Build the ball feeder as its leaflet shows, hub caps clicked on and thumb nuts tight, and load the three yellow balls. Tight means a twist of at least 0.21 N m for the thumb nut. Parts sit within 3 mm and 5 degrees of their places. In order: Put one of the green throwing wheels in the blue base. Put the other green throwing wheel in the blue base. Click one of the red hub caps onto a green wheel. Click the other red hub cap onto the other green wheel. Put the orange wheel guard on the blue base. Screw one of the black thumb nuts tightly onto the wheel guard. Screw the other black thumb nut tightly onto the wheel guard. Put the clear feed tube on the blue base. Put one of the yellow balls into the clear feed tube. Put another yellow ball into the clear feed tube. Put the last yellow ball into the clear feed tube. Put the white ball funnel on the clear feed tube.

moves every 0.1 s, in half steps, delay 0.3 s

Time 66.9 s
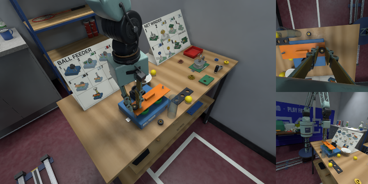C544 R484623353498600501408499462028e445435312

R499500499500536500500
R499500499500562500500
R499500499500548500500
hold
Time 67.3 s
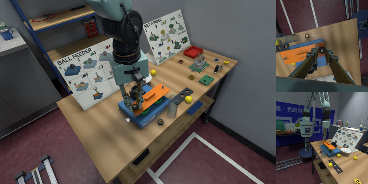C544 R484623353498600501405498469028e445435312

hold
hold
R500500500500504500515
R500500500500504500512
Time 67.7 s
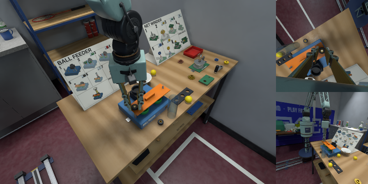C544 R484623353499600501400499495028e445435312

hold
hold
hold
hold
R500486500
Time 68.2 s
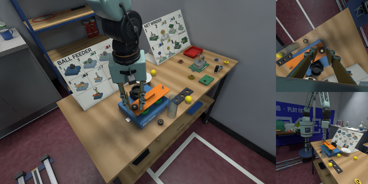C544 R484623353499600501400499497041e445435312

R500464500
R519446496500496500500
R551442490500492500500
R584462485500488503500
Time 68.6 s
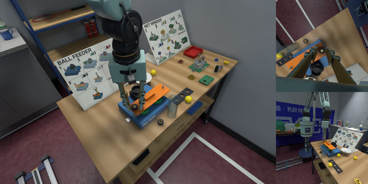C544 R484621353499600501400499497041e443432310

R601492479500486503500
R604526482500486500500
R594546486499486499500
R568568491500490497500
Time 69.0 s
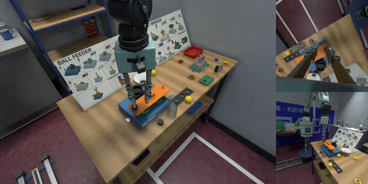C544 R497611350498600502401498490041e449431303

R533596497
R506600500
R499584501
R500560500
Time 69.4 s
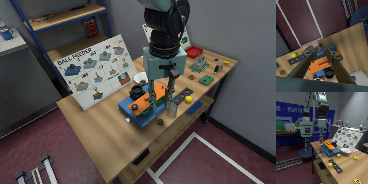C544 R514622348496600501402496482041e462445305

R500542500
R499528501
R497518500
R499510499
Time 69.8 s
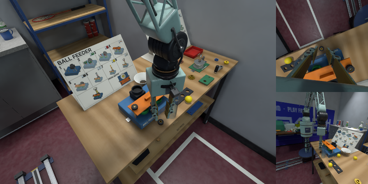C544 R514638348497600501402498482041e466454309

hold
R500500500500498500500
hold
hold
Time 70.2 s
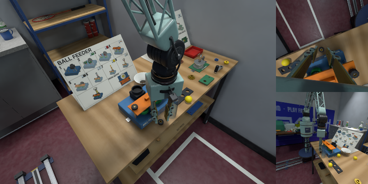C544 R514642348498600501402498482041e467456310

R501518501
R503536500
R503542500
R501534499
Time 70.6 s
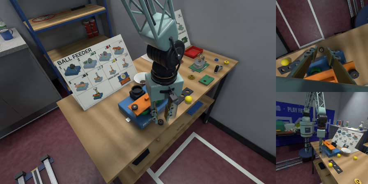C544 R514642348498600501402498481041e467457310

R500522500
R500516500
hold
R500502500
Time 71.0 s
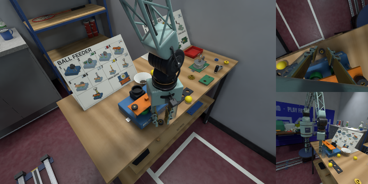C544 R514650348498600501402498481041e470463312

hold
hold
R500500500500500500479
hold
